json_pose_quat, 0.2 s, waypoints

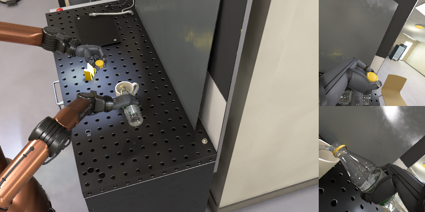R 599 254 113, 50 6 -86, 87 -2 50, 32, tips 12 11 103, 21 59 105, 2 53 106, -10 60 102. L 501 247 373, 24 -93 -29, -97 -25 0, 9, tips 13 -21 103, 14 -46 104, 5 -39 52, -8 -37 46. Camera 398 -735 1260, 20 63 -75, 95 -31 0
{"right": {"position": [0.599, 0.254, 0.113], "rotation": [0.161, 0.685, 0.680, 0.205], "gripper": 0.032, "thumb": [0.012, 0.011, 0.103], "index": [0.021, 0.059, 0.105], "middle": [0.002, 0.053, 0.106], "ring": [-0.010, 0.060, 0.102]}, "left": {"position": [0.501, 0.247, 0.373], "rotation": [0.364, 0.635, -0.491, 0.472], "gripper": 0.009, "thumb": [0.013, -0.021, 0.103], "index": [0.014, -0.046, 0.104], "middle": [0.005, -0.039, 0.052], "ring": [-0.008, -0.037, 0.046]}}

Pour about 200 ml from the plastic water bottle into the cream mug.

{"right": {"position": [0.598, 0.254, 0.115], "rotation": [0.165, 0.684, 0.681, 0.201], "gripper": 0.017, "thumb": [0.017, 0.052, 0.090], "index": [0.016, 0.029, 0.094], "middle": [0.004, 0.037, 0.099], "ring": [-0.010, 0.055, 0.101]}, "left": {"gripper": 0.000, "thumb": [0.016, -0.049, 0.093], "index": [0.018, -0.025, 0.093], "middle": [0.005, -0.038, 0.052]}}
